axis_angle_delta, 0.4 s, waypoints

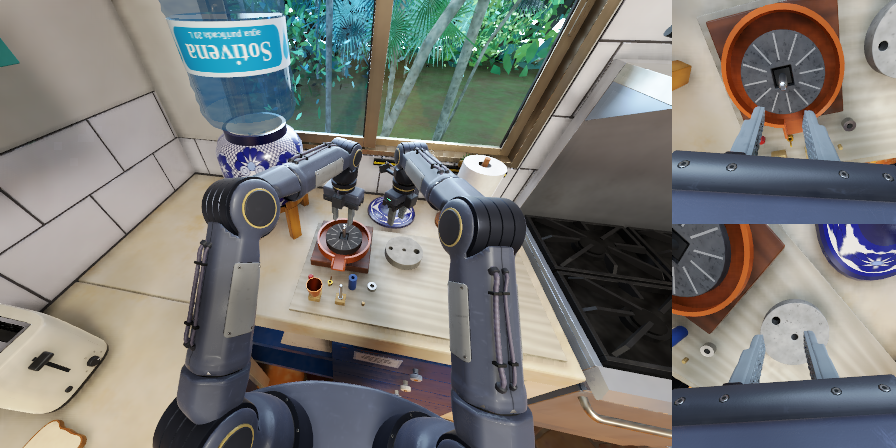R 631 -121 166, 0 0 -100, 71 -70 0, 40. L 593 50 181, 0 0 -100, -37 -93 0, 40. Base. Camera 56 9 695, 70 8 -71, 12 -99 0

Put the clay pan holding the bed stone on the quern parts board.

right position: 0.3 3.0 0.1; rotation: 0.00 0.01 -1.00 14.7
left position: 0.0 4.1 -0.3; rotation: 0.00 0.00 1.00 15.9
